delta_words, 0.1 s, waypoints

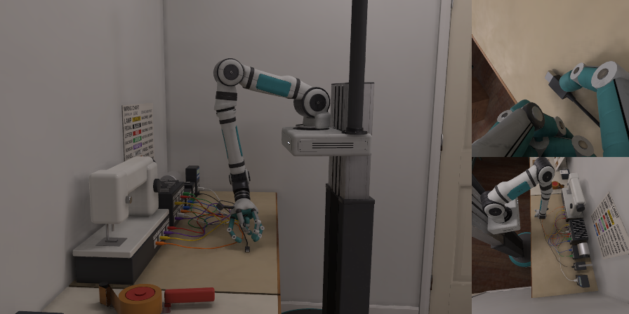R 41 519 1427, 11 74 -66, 48 54 69, 38, tips 0 26 111, 28 -9 143, -16 -19 78, -18 24 142, -27 -9 146. Base. Camera 561, 0 15 99, 100 0 0

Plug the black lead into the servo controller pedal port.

R right 1 down 25 cw 1 close 7t500501497i488504494m502500509r508489494l500501501 B500500500
